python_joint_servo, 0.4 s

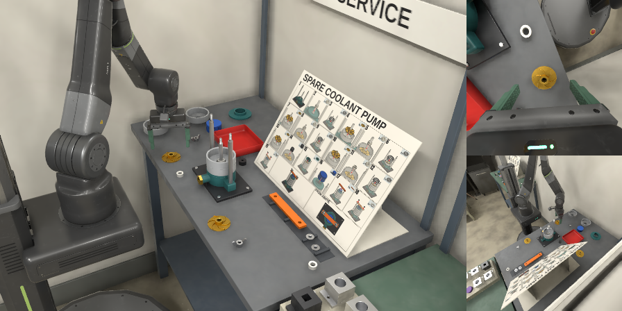R joints -43 35 112 0 33 -27, 370 199 54, 0 0 -100, -94 35 0, 104. Torso joints 466. Base. Camera -43 -1059 873, 38 74 -55, 89 -46 0
arm.servo_j([-0.748, 0.615, 1.948, -0.002, 0.580, -0.465])
arm.gripper.move(0.104)
torso.move(0.466)
base.move(0.000, 0.000, 0.000)

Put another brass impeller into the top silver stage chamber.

arm.servo_j([-0.750, 0.659, 1.955, -0.003, 0.530, -0.463])
arm.gripper.move(0.064)
